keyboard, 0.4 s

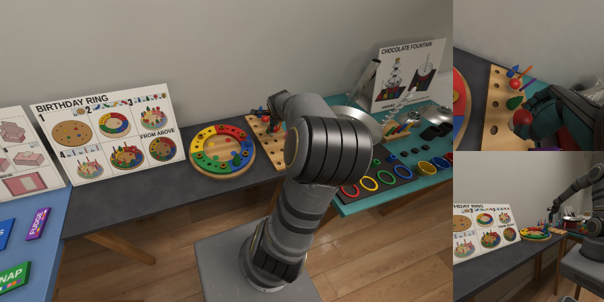R 188 511 541, 0 100 0, 41 0 91, 27, tips 13 17 104, 18 57 105, 3 58 106. Base. Camera 617, 0 78 63, 100 0 0

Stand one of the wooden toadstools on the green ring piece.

> a66 r5 w11 q14 x15
